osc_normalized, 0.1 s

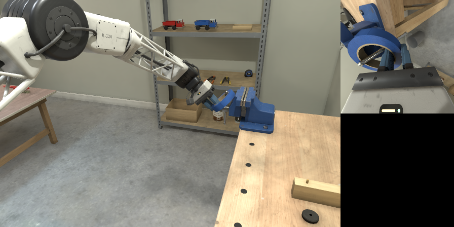R 971 470 937, 51 -50 -70, -50 49 -72, 21. Camera 436 -349 1425, 33 82 -47, 91 -40 -6

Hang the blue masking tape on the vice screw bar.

[0.011, -0.015, -0.029, -0.042, -0.053, -0.001, 0.99]
